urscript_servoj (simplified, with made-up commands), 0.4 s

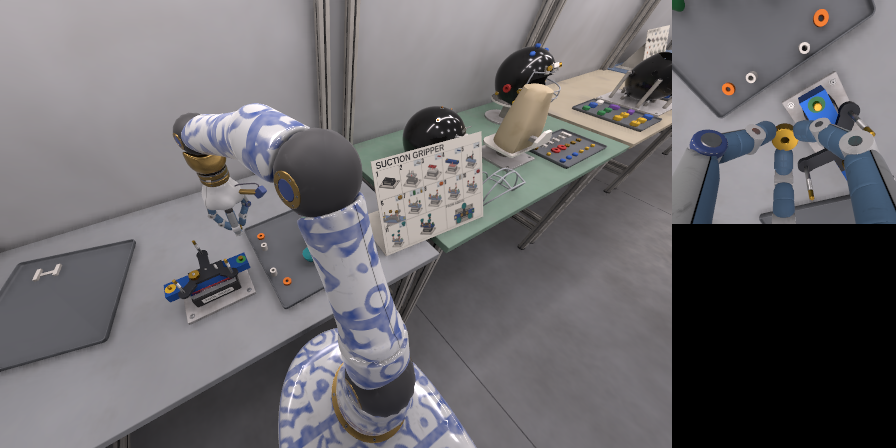R joints -1 21 17 87 -7 73 -99, 519 115 181, 0 0 -100, -47 88 0, 18, tips 0 -17 146, 15 9 146, -15 8 146. Torso joints 513. Base. Head -30 47. Camera 9 111 658, 59 -34 -73, -50 -87 0
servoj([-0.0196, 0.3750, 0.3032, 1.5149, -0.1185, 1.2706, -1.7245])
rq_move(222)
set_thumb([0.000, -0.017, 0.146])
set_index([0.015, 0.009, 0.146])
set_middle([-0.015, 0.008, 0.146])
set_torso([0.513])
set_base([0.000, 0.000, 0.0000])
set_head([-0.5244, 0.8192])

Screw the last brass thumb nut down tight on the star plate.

servoj([-0.0946, 0.3550, 0.3884, 1.5489, -0.1370, 1.2646, -1.8283])
rq_move(249)
set_thumb([0.000, -0.007, 0.141])
set_index([0.004, 0.002, 0.140])
set_middle([-0.003, 0.001, 0.140])
